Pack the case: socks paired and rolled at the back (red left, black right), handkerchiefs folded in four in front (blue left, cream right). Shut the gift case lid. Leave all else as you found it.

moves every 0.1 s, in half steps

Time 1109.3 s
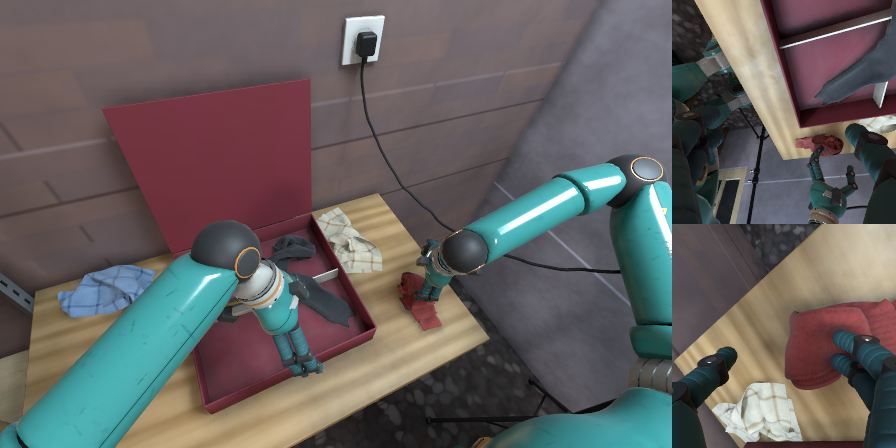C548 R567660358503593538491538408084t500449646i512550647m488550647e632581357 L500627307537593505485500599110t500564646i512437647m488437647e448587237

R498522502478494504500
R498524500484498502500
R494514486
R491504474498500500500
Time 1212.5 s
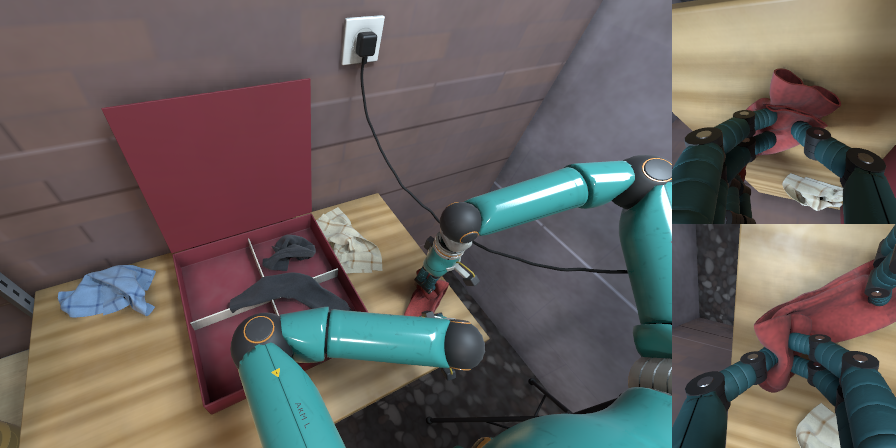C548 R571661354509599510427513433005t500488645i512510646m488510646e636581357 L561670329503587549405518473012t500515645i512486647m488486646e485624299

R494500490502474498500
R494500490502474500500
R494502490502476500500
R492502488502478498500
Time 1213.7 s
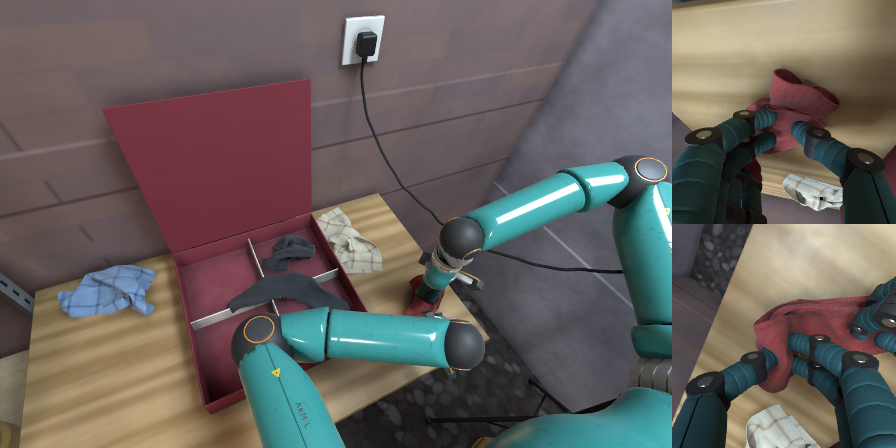C548 R569662349507599515454517413005t500488645i512510646m488510646e633581357 L561670329503587549405518473012t500515646i512486647m488486646e485624299

R492504482504496498500e480490498
R490504480506498496500
R490504482506500496500 L498500500
R494504490504500498500 L492488498
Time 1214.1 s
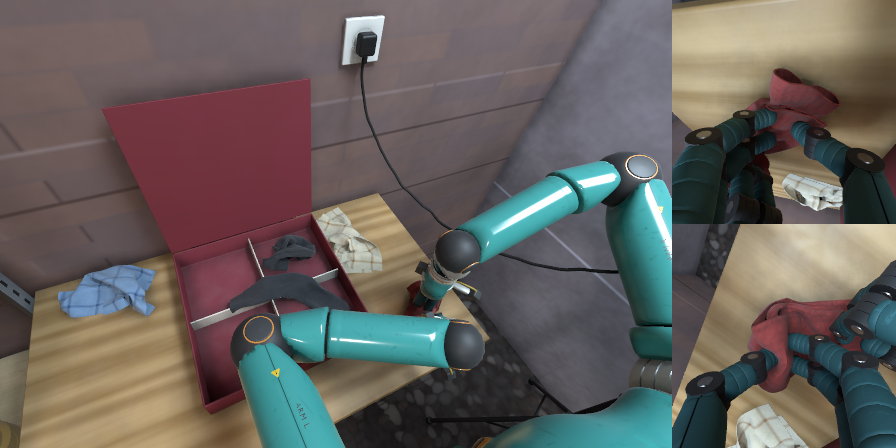C548 R567663345509598520455522413005t500488645i512510646m488510646e628579357 L561670329503587549405518473012t500515646i512486647m488486646e485624298

L486474494500502500500
L476466491500508500500
R500502498502500498500 L470468489500516502500t500499499
R498502496 L468470489500520504500
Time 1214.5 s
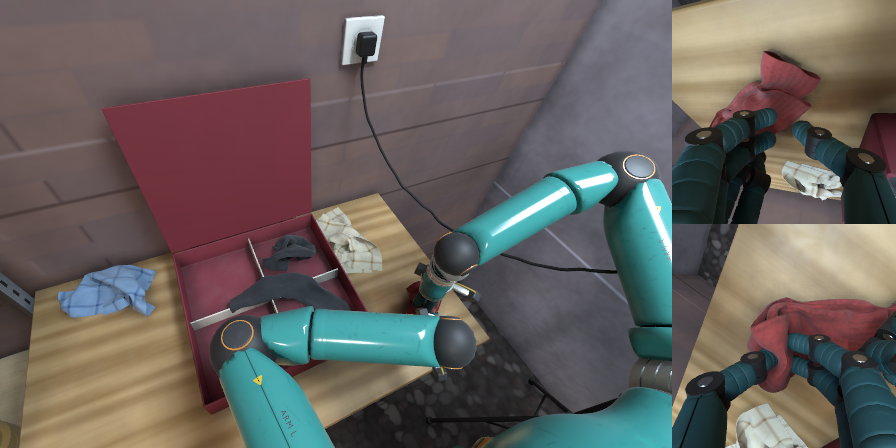C548 R566663345510597521455523414004t500488645i512510646m488510646e627579357 L555663326506587549403517481013t500516646i512486647m488486646e479620295

L466468491498522502500t500501499i500498500m500498500
R500502496502500498500 L464466493498524502500
R498502496504500498500 L462468493498524504500t500503500i500496500m500496500
R498500496506500498500 L460468491498526504500
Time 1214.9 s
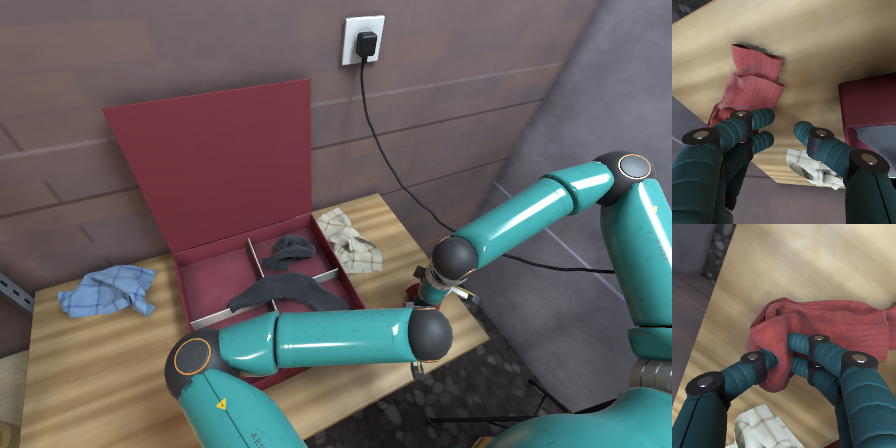C548 R566663344511597522456525414004t500488645i512510646m488510646e625579356 L549657325512588546401515496017t500517645i512484647m488484646e468614287

R498500498506500498500 L460468491498526504500t500504500i500496500m500496500
R498502496506500496500 L456474495498526504500t500505500i500496500m500496500
R498502496506500496500 L454478499498526504500i500496500m500496500
R498502496508500496500 L454482501498526502500t500506500i500494500m500494500
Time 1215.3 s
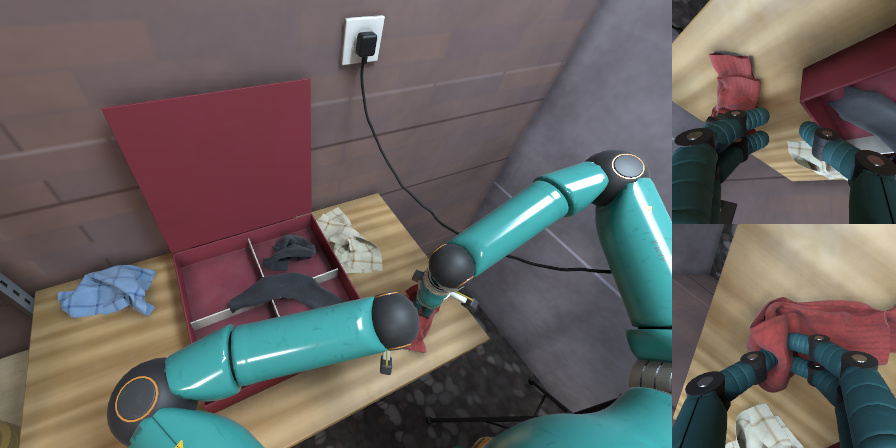C548 R566663344513595527456530415004t500488645i512510646m488510646e621579356 L538650324519589542402512518027t500523645i512479647m488479646e459609275

R498502496508500496500 L456482499498526502500t500504500i500496500m500496500
R498502496510500494500 L454480497498526504500t500507500i500493500m500493500e471476445
R498502496512500494500 L454480495498526504500t500504500i500496500m500496500e477478449
R498502496512500494500 L456480493498526504500t500507500i500492500m500492500
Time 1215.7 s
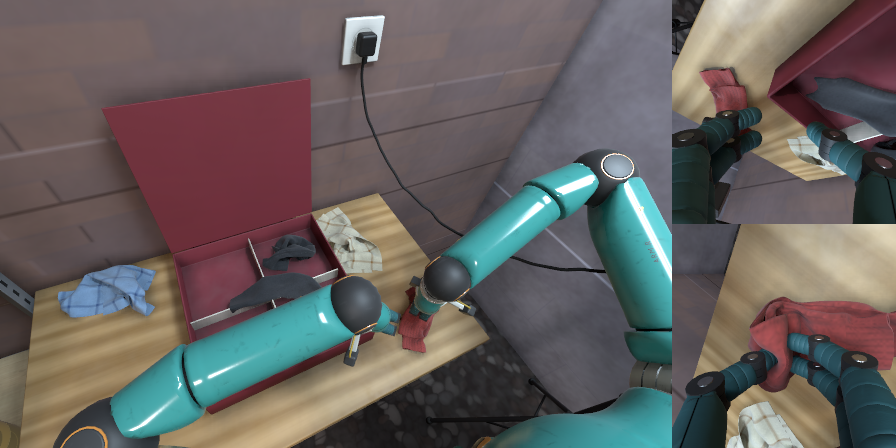C548 R566664343517592535457539418004t500488645i512510646m488510646e616578355 L528646323524590536408510537040t500529645i512472647m488472646e452605263

R498504496512500492500 L456482493498526504500t500503500i500496500m500496500
R498502496512500492500 L456482493498526504500t500508500i500492500m500492500
R496502496512500494500 L456484493498526504500t500504500i500496500m500496500
R496504496512500494500 L456484493498526504500t500508500i500492500m500492500
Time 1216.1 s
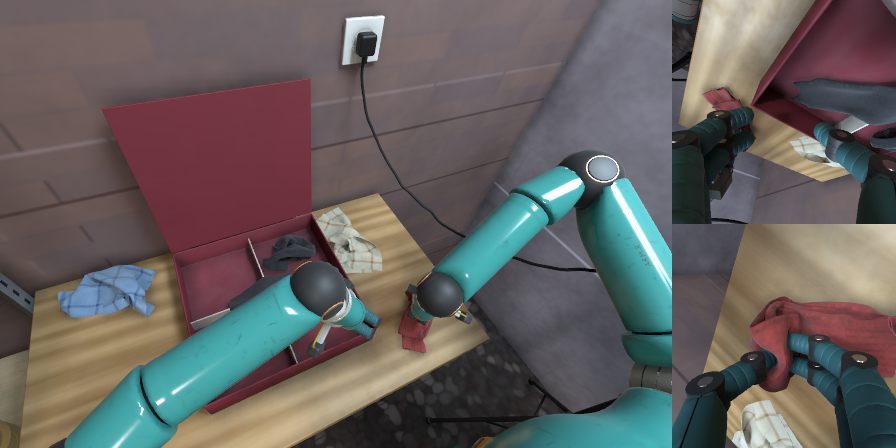C548 R565664342521588542459547422004t500488645i512510646m488510646e609578353 L520643321528591530415509552053t500536645i512466647m488466646e449603254

R496506496512500494500 L456484495498526504500t500503500i500496500m500496500
R498504496514500492500 L458486493498526504500t500509500i500491500m500491500
R498502496514500492500 L458488489498524504500t500504500i500496500m500496500
R498502496514500492500 L458488489498524504500t500509500i500491500m500491500
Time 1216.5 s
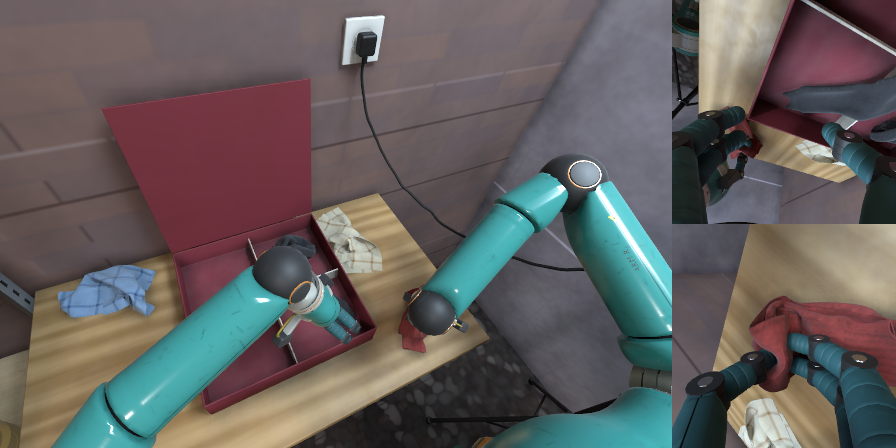C548 R565665342526581552462558428004t500488645i512510646m488509646e601578350 L510639319531592522428507569068t500543646i512458647m488458647e447602249

R498504496514500492500e462498481 L460486489498524504500t500504500i500496500m500496500
R498504496514500492500 L462488487498524504500t500509500i500491500m500491500
R498502496514500492500 L464492485498524504500t500504500i500496500m500496500e498488482
R498502496514500492500 L466492487498524504500t500509500i500491500m500491500e498490486
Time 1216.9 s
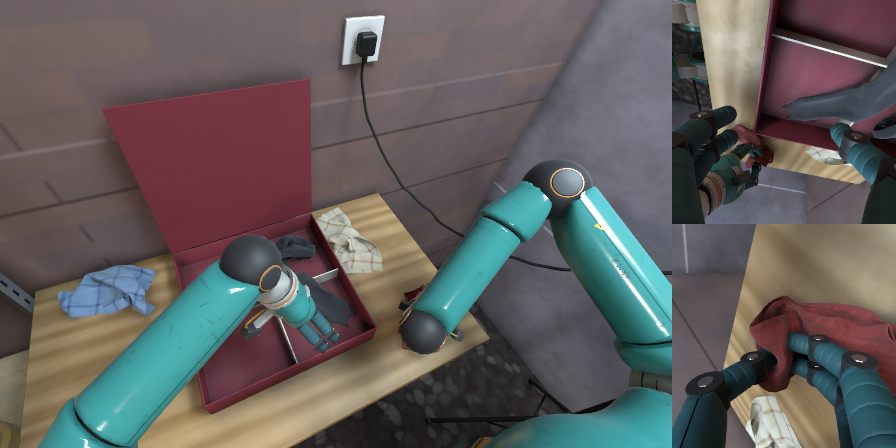C548 R564665341530574560466568435004t500488645i512510646m488509646e593578346 L501637316532594515442507581083t500551646i512451647m488451647e447601245

R500504498514500494500 L470492489498522504500t500506500
L482496494500514502500i500495499
hold
R500500500
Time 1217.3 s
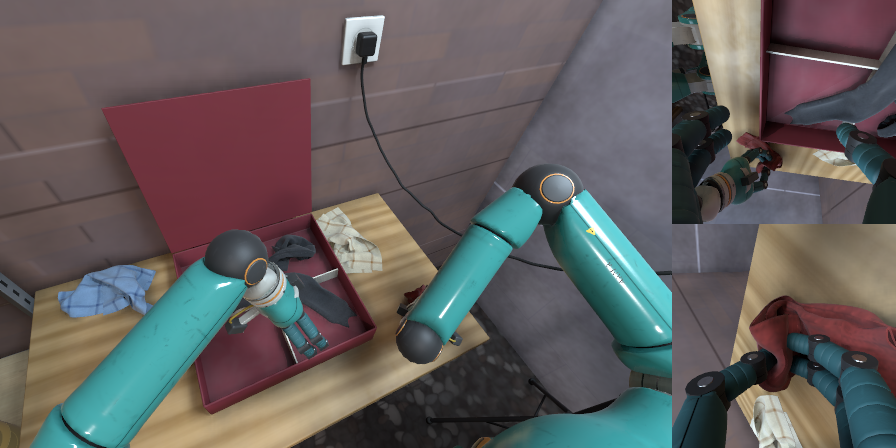C548 R564666341532570564467572438004t500488645i512510646m488509646e589579344 L498636315532594512449506586094t500556646i512445647m488445647e446600243

hold
hold
hold
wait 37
R500500498492500504500
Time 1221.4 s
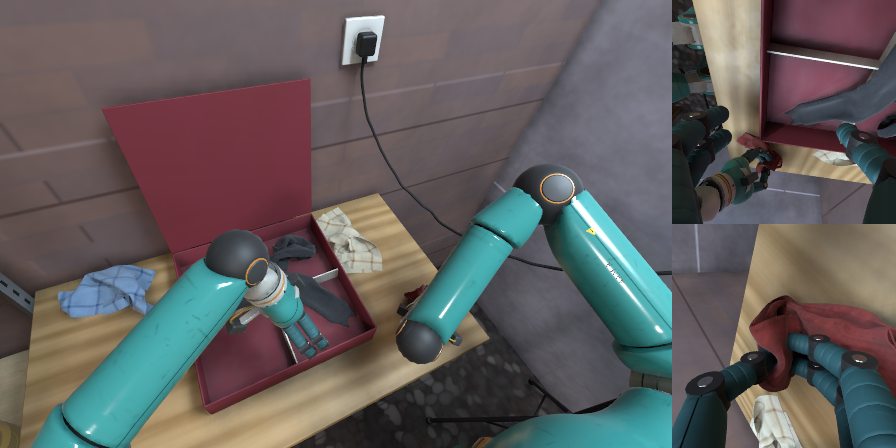C548 R564666341532570564467571438004t500488645i512510646m488509646e589579344 L498636315532594512449506586095t500556646i512445646m488445647e447600243

R500498498482500508500
R500498500478500512500t500505498i500497499m500497499 L500500500
R500498500476500511500t500499500i500502500m500502500
R500498498476500511500t500496501i500505501m500505501
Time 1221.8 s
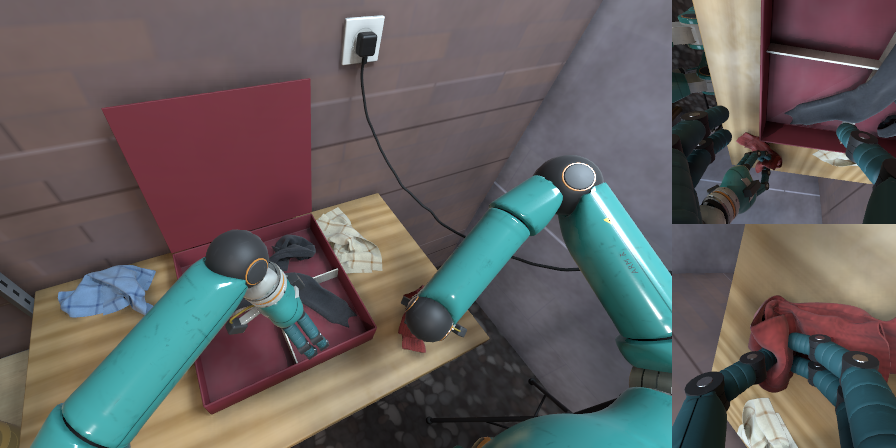C548 R564666340525583550462556427007t500487645i512511646m488511646e598578349 L498636315532594512449506586095t500556646i512445646m488445647e446600243

R500500496478500512500t500495501i500506501m500506501
R498500496478500512500t500495500i500506500m500506500
R498500498476500511500t500495500i500504500
R498500500476500513500t500497500i500503500m500503500
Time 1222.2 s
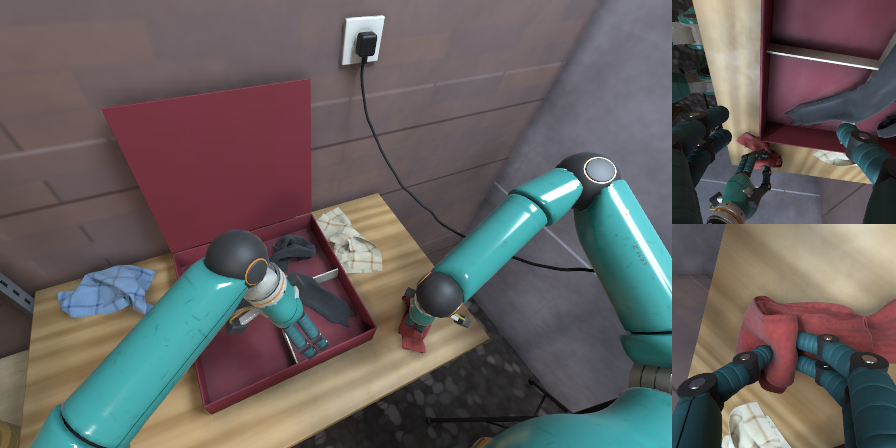C548 R563666339517592535458539418019t500481645i512517646m488517647e609579353 L498636315532594512449506586095t500556646i512445646m488445647e446600243

R500500500478500514500t500497500i500503500m500503500
R498502498478500512500
R498502498476500511500t500498500i500503500m500503500
R500500500478500512500
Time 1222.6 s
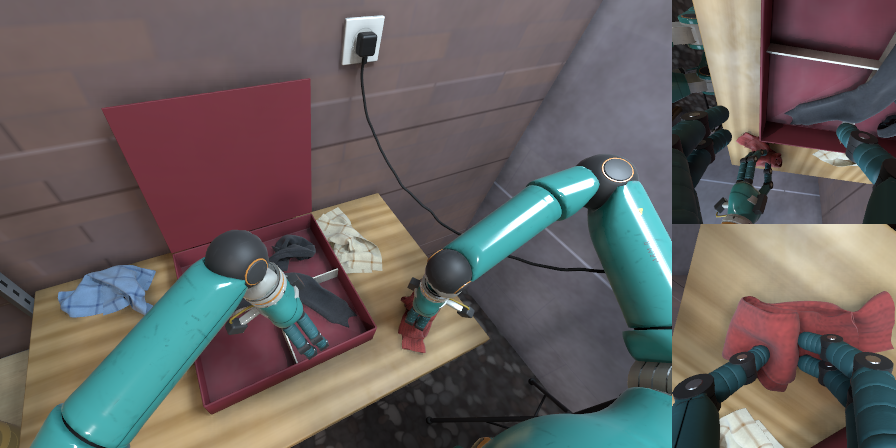C548 R563666338509598518455520413025t500478646i512520646m488520647e620582357 L498636315532594512449506586095t500556646i512445646m488445647e446600243

R500500500480500512500t500498500i500503500m500503500e544508507
R500502500480498512500t500498500e540508505
R500502500480498510500
R500500500488500506500
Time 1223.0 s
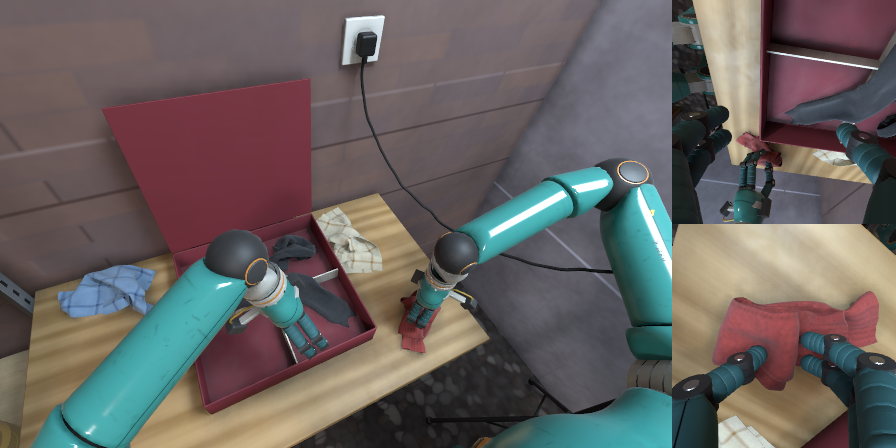C548 R563666338501600505455505411029t500476646i512523646m488522647e629584358 L498636315532594513449506586095t500556646i512445646m488445647e446601243

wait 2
R500502500
hold
R502494502t500497500i500502500m500502500
R502482504502500498500
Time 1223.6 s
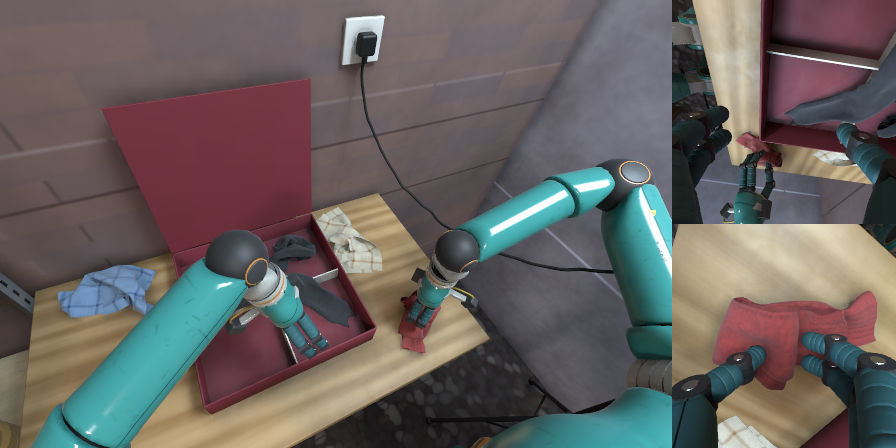C548 R563665338501600504455504411032t500475646i512524646m488523647e630584358 L498636315532594512449506586095t500556646i512445646m488445647e446601243

R510476514498502500500t500490500i500508500m500508500
R519480528490506506500i500509500m500509500
R525490533484508510500t500494500i500507500
R519504526482508510500t500495500i500507500m500507500
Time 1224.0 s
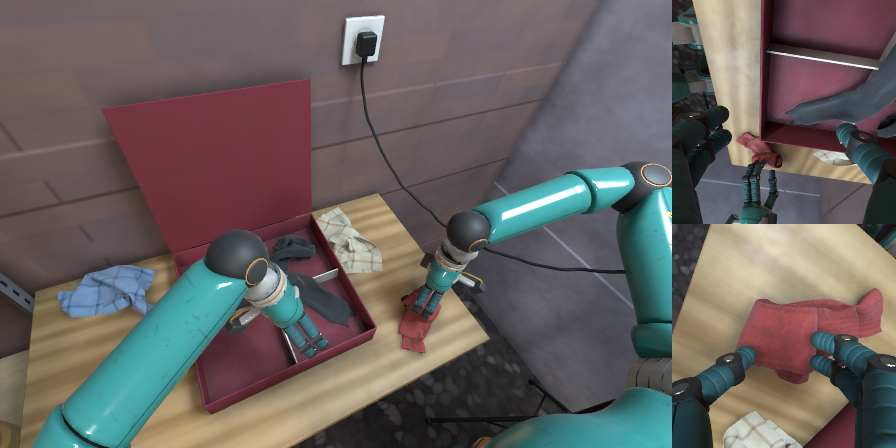C548 R566662343497600498451497413048t500467646i512531647m488531647e639584358 L498636315532594512449506586095t500556646i512445646m488445647e446601243

R514512518482508512500t500494500i500507500m500507500
R514514516480506512500t500494500i500506500m500507500
R512514514480504512500i500504500
R508516508482504512500m500502500
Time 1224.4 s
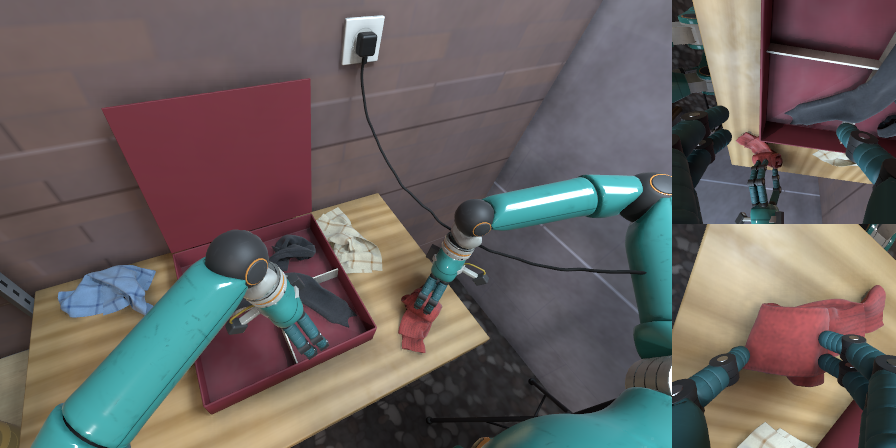C548 R569665346488597481448478417061t500460646i512538647m488539647e648590358 L498636315532594512449506586095t500556646i512445646m488445647e446601243

R504516504484504512500i500502500m500501500
R504516502484502510500t500499500
R502514500490500506500t500502500i500498500m500498500
R500510498502500500500t500506499i500495499m500496499e494496500
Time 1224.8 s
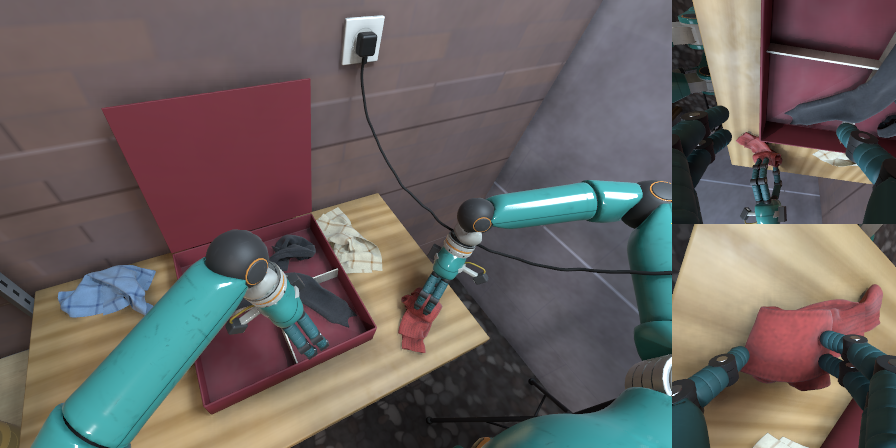C548 R570668347482595473449468421060t500461645i512538646m488538647e653594358 L498636315532594512449506586095t500556646i512445646m488445647e446601243

R498508496508500496500t500509499i500492499m500493499
Rt500510499i500492499m500493499
Rt500506500i500495500
Ri500496500m500496500
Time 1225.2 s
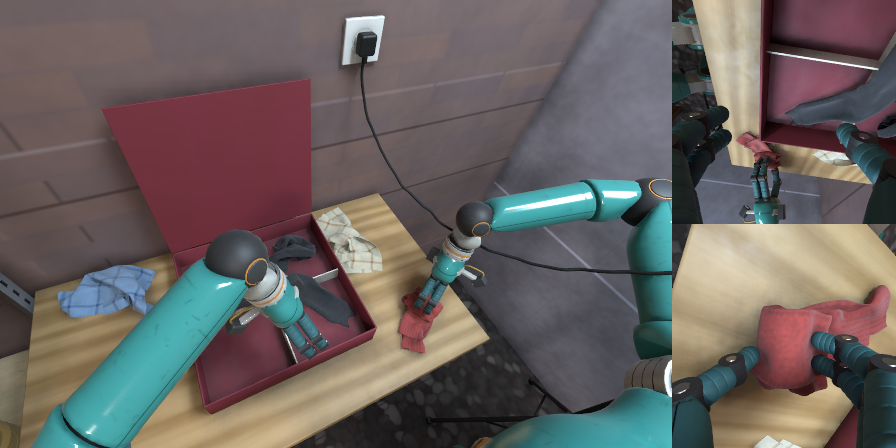C548 R570669346483596476448471419043t500470645i512530646m488531646e651592358 L498636315532594512449506586095t500556646i512445646m488445647e446601243

Rm500497500
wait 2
Ri500500501
hold
Rm500500501
hold
R500500500502500498500t500499500
R500496500514500490500t500496501i500503500m500502500
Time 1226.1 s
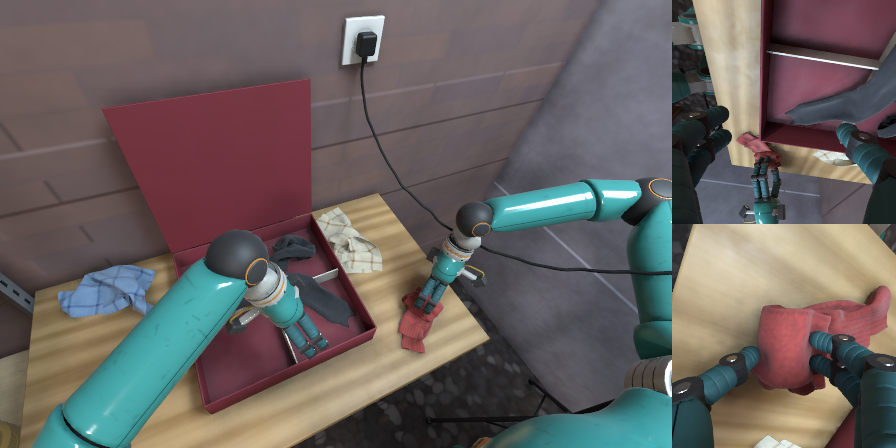C548 R570669346485596478448473419043t500470645i512530647m488530647e651592358 L498636315532594512449506586095t500556646i512445646m488445647e446601243

R502494500520500484500t500495501i500504500m500503500
R504496504t500487500i500513500m500512500
R506502508500500500500t500496500i500504500m500504500
R504506508494500506500t500490500i500510500m500510500
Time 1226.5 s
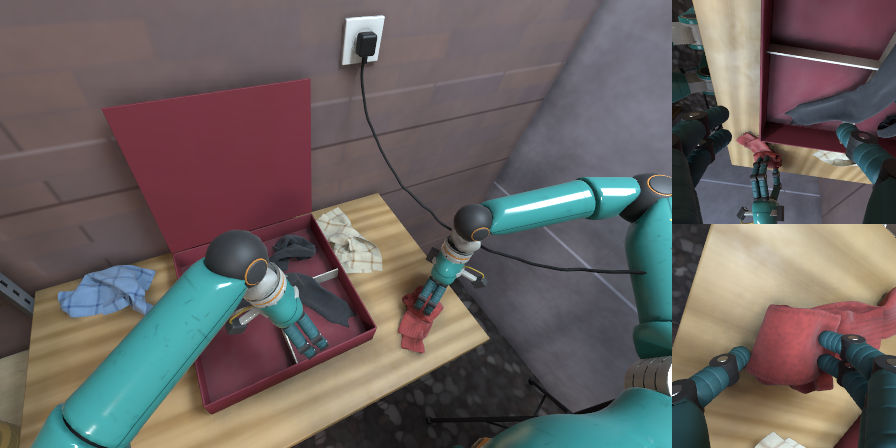C548 R571669347489598484447481418059t500461645i512538647m488538647e648590358 L498636315532594512449506586095t500556646i512445646m488445647e446601243

R500504502490500508500t500499500i500501500m500501500
R496502496490500506500
R494502490492500506500t500505500i500495500m500495500
R492502488492500506500t500505500i500495500m500495500
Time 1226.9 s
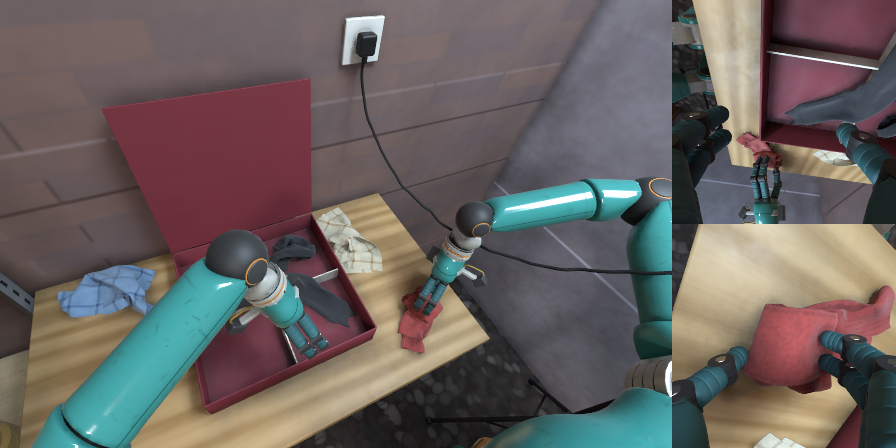C548 R570668347485597479448474419062t500459645i512539647m488539647e651592358 L498636315532594512449506586095t500556646i512445646m488445647e446601243

R494502486t500509500i500491500m500491500
R492500486500498498500t500502500i500499500m500498500
R490496486508496494500t500505499i500496499m500496499
R490492488518496488500t500509499i500493499m500493499
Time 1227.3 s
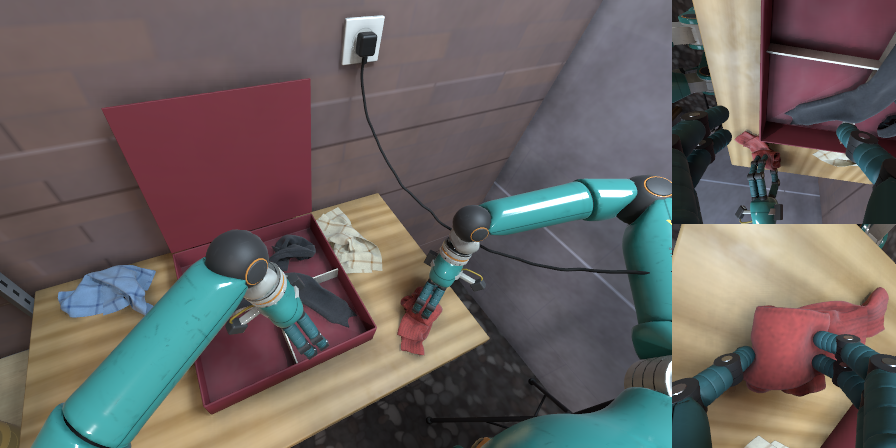C548 R568668344486597479449475418051t500465645i512533647m488533647e648592358 L498636315532594512449506585095t500556646i512445646m488445647e446601243

R492492488524496485500i500492499m500492499e454468501
R492494490524496485500t500508499i500493499m500493499
R494496492524498487500t500507499i500493499m500493499
R496496494524498487500t500507498i500494499m500494499
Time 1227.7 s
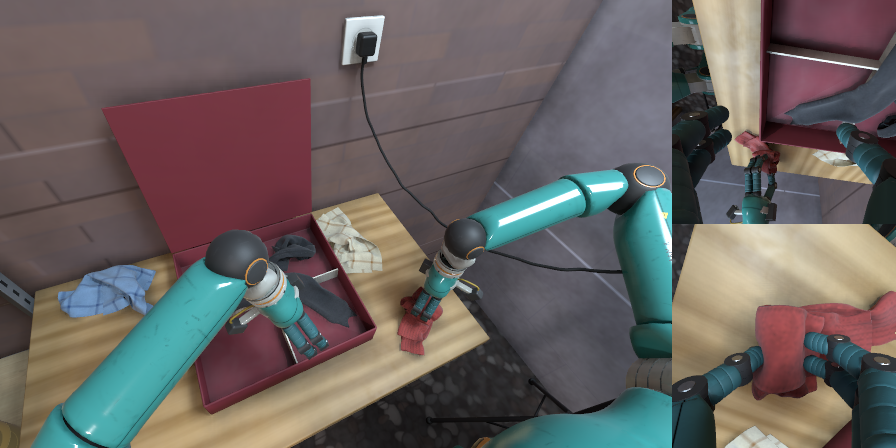C548 R567667342498600499449499414030t500477644i512524645m488523645e638586358 L498636315532594512449506586095t500556646i512445646m488445647e446601243

R496496494522498486500t500506499i500494500m500495500
R494496492520496488500i500495500m500495500
R496496492516496490500t500504500i500496500m500496500
R498498496510498494500t500504500i500496500m500495500
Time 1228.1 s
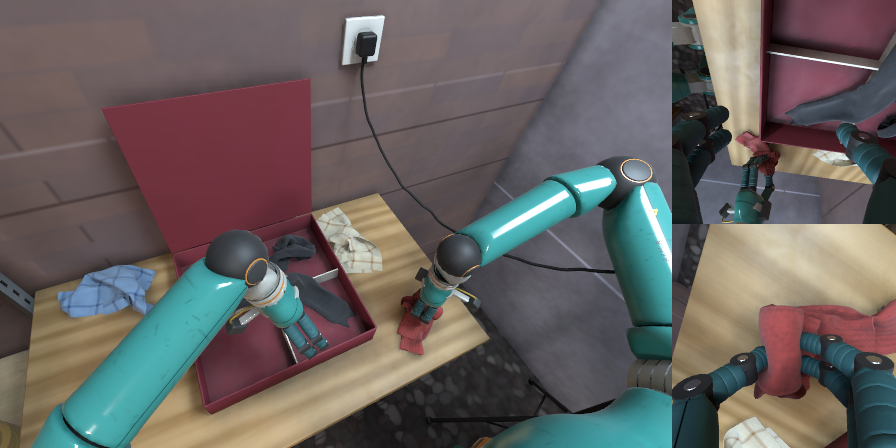C548 R566666341506599513452514414020t500482643i512519645m488519645e629582358 L498636315532594512449506586095t500556646i512445646m488445647e446601243

Rt500504499i500496499m500496499
Rt500504499i500496499m500496499
Rt500504499i500496499m500496499
hold
Ri500497500
Rt500504500i500497500m500497500
hold
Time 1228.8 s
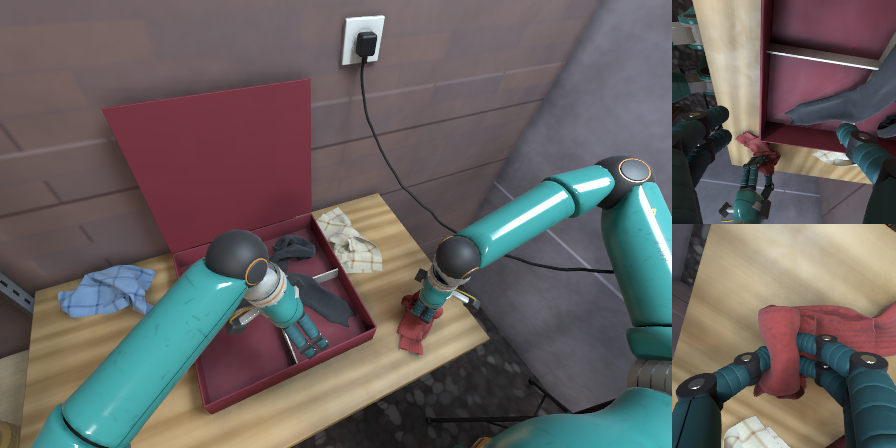C548 R566666341507599514452515414013t500485644i512515645m488515645e628582358 L498636315532594512449506586095t500556646i512445646m488445647e446601243

Rt500504499i500497499m500496499
Rt500505498i500496499m500495499
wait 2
R500490500510496494500i500496499m500495499
R502482500520492488500
R500482500522492488500
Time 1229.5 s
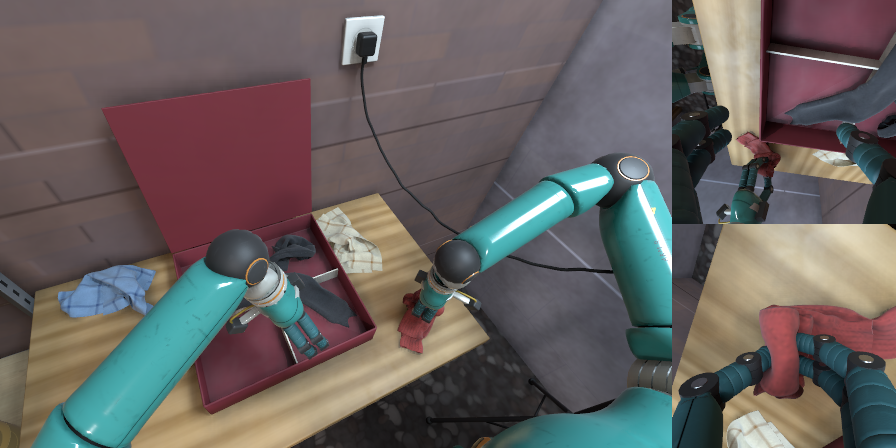C548 R567664341510597521455523414011t500485644i512513645m488514646e624580357 L498636315532594512449506586095t500556646i512445646m488445647e447601243

R498488500518496490500
R498492500516496492500i500496499
R498494500516496492500t500505498
R500494500518496492500
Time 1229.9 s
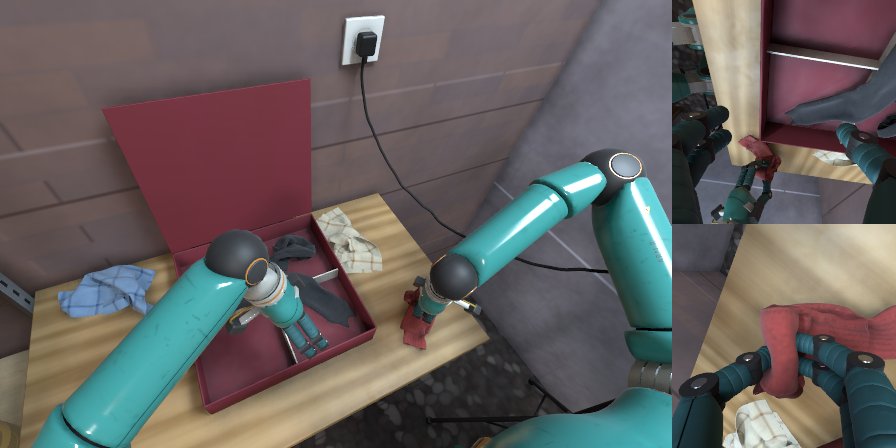C548 R566662342515593534460537416011t500485644i512513645m488514646e617577355 L498636315532594512449506586095t500556646i512445646m488445647e446601243

R500496498518494492500
R498496498516494492500e462486485
R498496498516496492500
R498500498518496492500
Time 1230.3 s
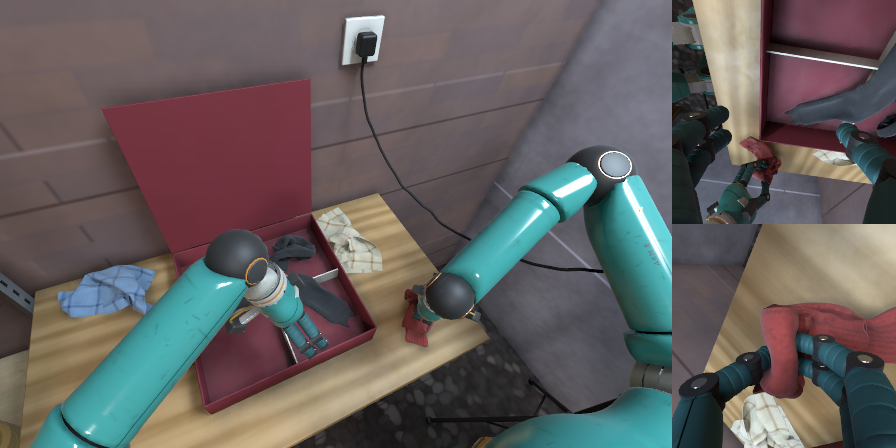C548 R566661341519587546465550421011t500485644i512513645m488513646e609574352 L498636315532594512449506586095t500556646i512445646m488445647e447600243

R500502498518496492500
R500500498516496494500
R500502498518496492500
R500504494522494490500
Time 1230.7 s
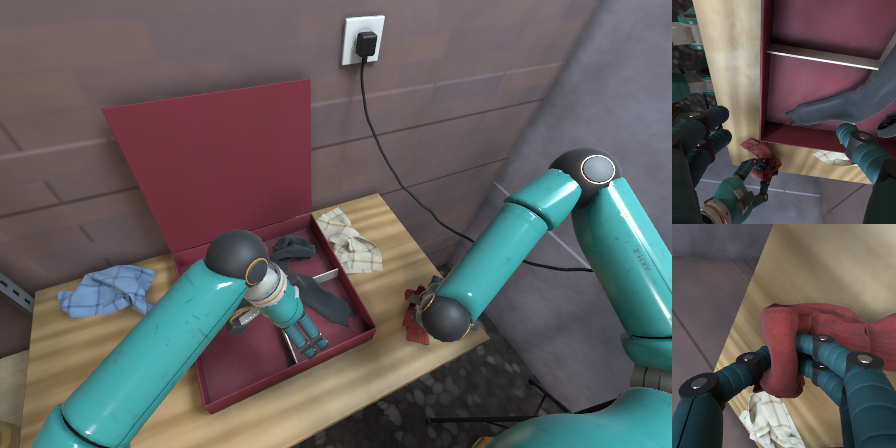C548 R566661341522578558471562427011t500485644i512513645m488513646e601574348 L498636315532594512449506586095t500556646i512445646m488445647e446600243

R498506492526492491500
R498508492526492491500
R498512490524494493500
R496512488518498494500
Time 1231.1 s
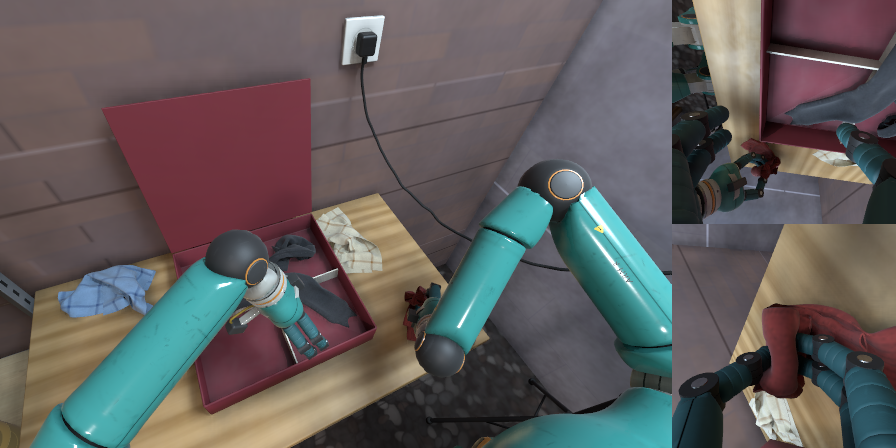C548 R566662340523564573479576439010t500485644i512513645m488513646e588577343 L498636315532594512449506586095t500556646i512445646m488445647e446600243

R496512486514500494500
R496512486510500496500
R496510488506500498500
hold
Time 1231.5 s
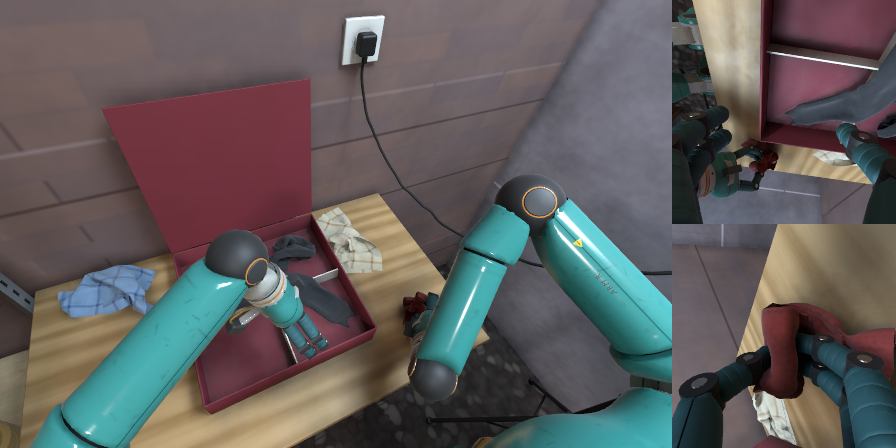C548 R565664337525558578481581445010t500485644i512512645m488513646e580581338 L498636315532594512449506586095t500556646i512445646m488445647e447600243

R500500498
hold
hold
hold
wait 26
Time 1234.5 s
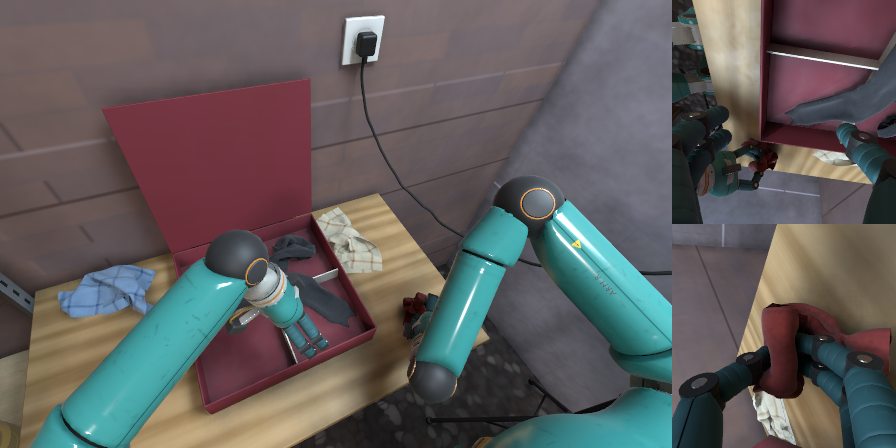C548 R565665337525558578481582445010t500485644i512512645m488513646e580581338 L498636315532594512449506586095t500556646i512445646m488445647e447600243

R498498494486500504500t500505499
R496496490474500509500t500503500i500499500m500499499
R496496490472500509500t500498501i500503501m500502500
R496498492474500507500t500494501i500507501m500506501
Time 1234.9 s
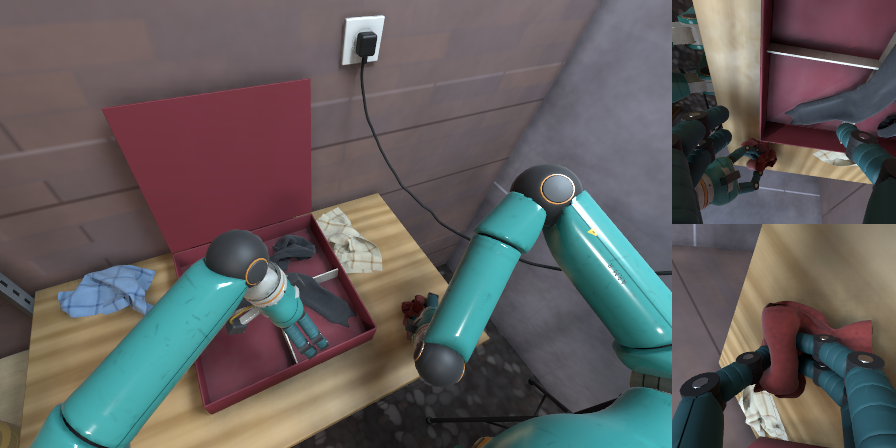C548 R564664335521571567477570432014t500484645i512515646m488515646e587578343 L498636315532594512449506586095t500556646i512445646m488445647e446600243

R496498494476500507500t500494501m500506501
R498498496478500508500t500494501i500506501m500506501e544490521
R498498496478500508500t500497500i500503500m500503500e544492519
R498498496476500507500t500498500i500503500m500502500e548496521
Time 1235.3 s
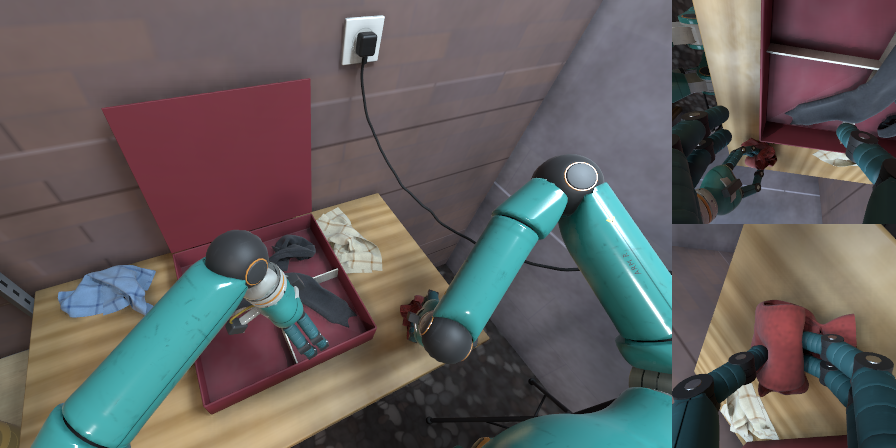C548 R563664333517583553474556421026t500477646i512521647m488521647e597577347 L498636315532594512449506586095t500556646i512445646m488445647e446601243

R498498496476500507500
R500500496476500507500t500498500i500502500m500502500
R500500496476500507500
R500500496476500509500t500498500i500502500m500503500
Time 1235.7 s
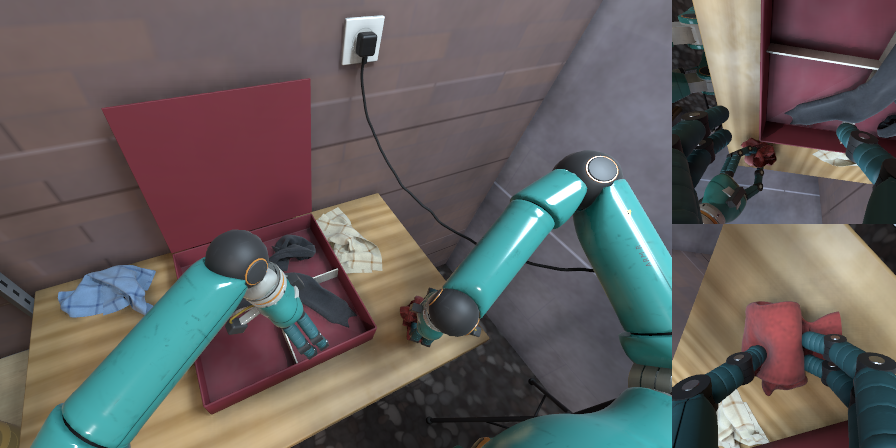C548 R563664332511592537471539412030t500476646i512523647m488523647e607578352 L498636315532594512449506586095t500556646i512445646m488445647e446601243

R500500498476500509500
R500502498476500507500t500498500i500502500m500502500
R498502498476500507500
R498502498478500508500t500498500i500502500m500502500
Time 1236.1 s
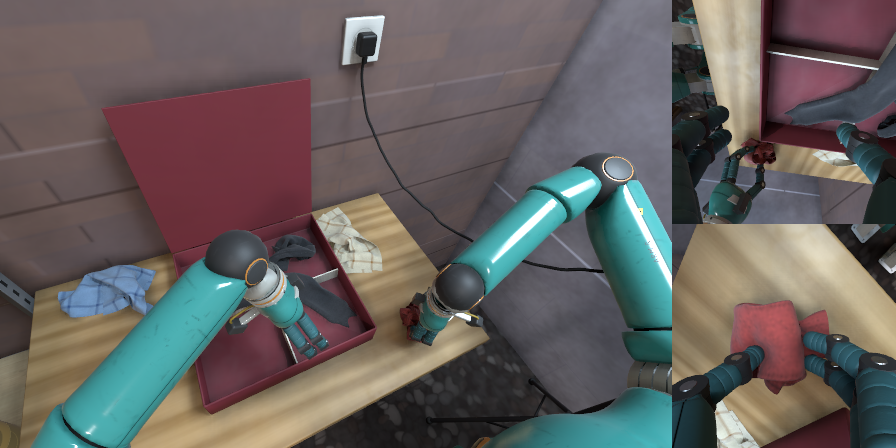C548 R563665331506598520469520407034t500474646i512525647m488525647e618580356 L498636315532594512449506586095t500556646i512445646m488445647e446601243

R498502498480500508500t500498500i500502500
R500502498480500506500
R500500500488500504500
hold
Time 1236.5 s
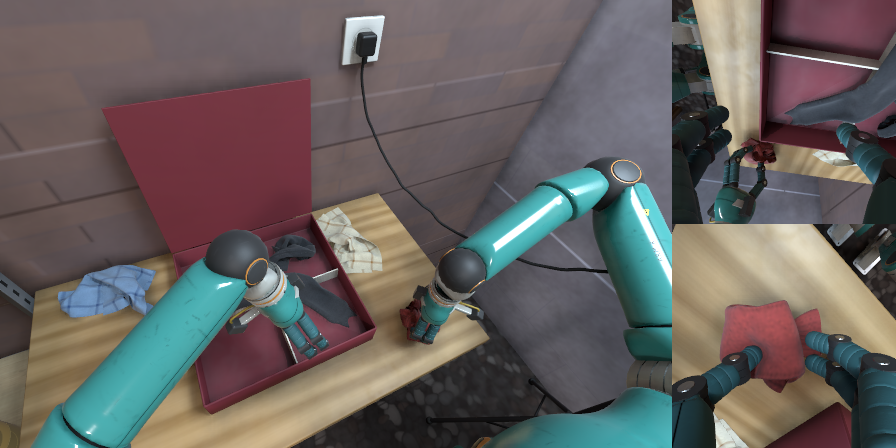C548 R563665330502600509468509406037t500472646i512527647m488526647e625583358 L498636315532594512449506586095t500556646i512445646m488445647e446601243

hold
hold
R500482500492498502500t500499500i500501500m500501500
R500462504484500506500t500496500i500504500m500504500
R508448522482512508500e556486495
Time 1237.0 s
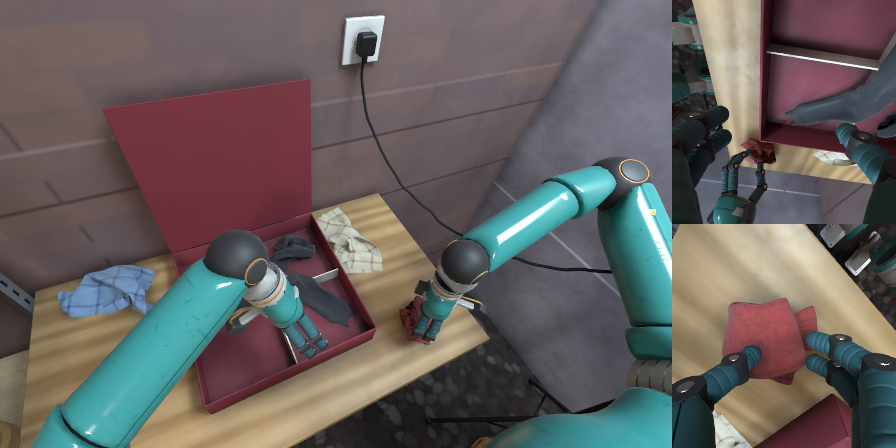C548 R563661331500600503469503405040t500471646i512528647m488528647e629583358 L498636315532594512449506586095t500556646i512445646m488445647e446601243

R513446538484522506500
R519458542486526506500t500498500i500502500m500502500
R525472539488524506500t500497500i500503500m500503500
R527478539490522506500t500498500
